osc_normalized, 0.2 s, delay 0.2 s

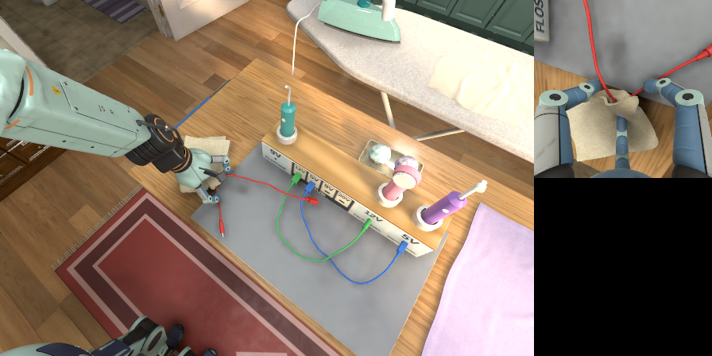R 551 26 31, 25 -17 -95, -88 38 -30, 70, tips 0 -44 146, 38 19 145, -38 19 146. Base. Camera 364 -270 661, 37 25 -89, 51 -86 -3

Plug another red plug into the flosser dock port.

[0.000, 0.000, 0.000, 0.000, 0.000, 0.000, -0.08, 0.000, 0.000, 0.000, 0.000, 0.006, -0.001, 0.005, 0.006, -0.002, 0.000, 0.000, 0.000]
